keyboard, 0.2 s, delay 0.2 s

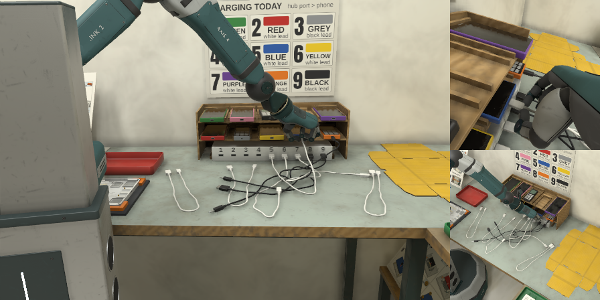R 216 293 1039, 7 88 47, 99 0 -16, 0, tips 15 36 106, 19 55 108, 7 45 63. Base. Camera 1178, -1 29 96, 100 3 0

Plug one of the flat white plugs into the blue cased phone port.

> a1
